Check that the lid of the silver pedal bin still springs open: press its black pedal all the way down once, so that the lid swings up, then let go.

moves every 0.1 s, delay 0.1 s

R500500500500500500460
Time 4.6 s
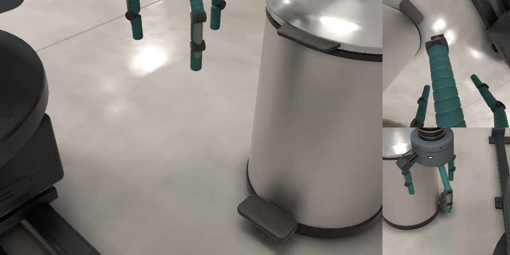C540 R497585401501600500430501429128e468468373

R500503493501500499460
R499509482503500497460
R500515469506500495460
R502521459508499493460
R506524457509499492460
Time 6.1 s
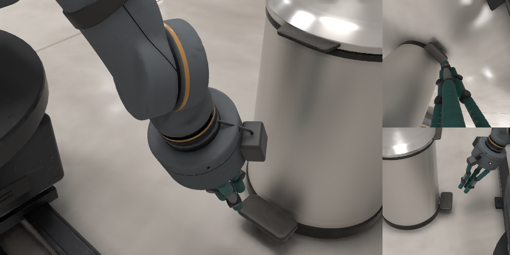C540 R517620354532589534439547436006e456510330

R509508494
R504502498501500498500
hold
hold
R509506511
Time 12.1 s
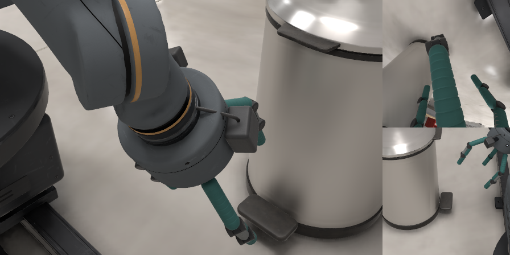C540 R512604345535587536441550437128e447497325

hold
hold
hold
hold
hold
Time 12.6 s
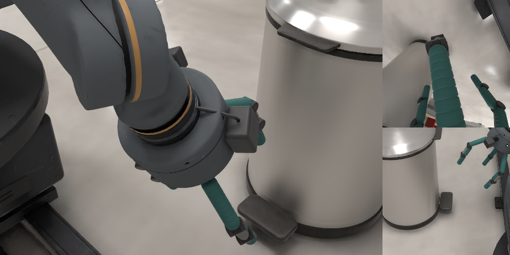C540 R512604345535587536441550437128e447497325

done
